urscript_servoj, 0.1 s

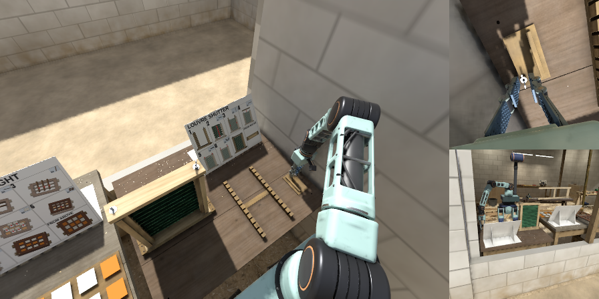R joints 53 75 1 76 -2 28 -45, 365 -441 34, 0 0 -100, 11 99 0, 24. Torso joints 453. Base. Camera 112 182 948, 50 -34 -79, -54 -84 1
servoj([0.9263, 1.3173, 0.0114, 1.3286, -0.0309, 0.4967, -0.7869])
rq_move(211)
set_torso([0.453])
set_base([0.000, 0.000, 0.0000])

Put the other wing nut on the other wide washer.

servoj([0.9266, 1.3289, 0.0113, 1.3219, -0.0312, 0.4890, -0.7868])
